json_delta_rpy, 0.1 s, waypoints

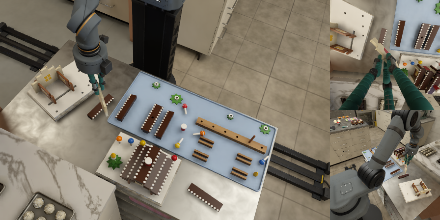R 610 96 190, 0 0 -100, -76 65 0, 14. Base. Camera 1063 495 1008, -50 -15 -85, -42 90 8

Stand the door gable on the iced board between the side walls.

{"arm": {"position": {"x": -0.8, "y": -27.2, "z": 0.2}, "rotation": {"roll": 0.0, "pitch": 0.0, "yaw": -8.5}, "grip": 0.07}, "base": {"forward": 0.2, "left": -0.1, "turn_left": 0.0}}
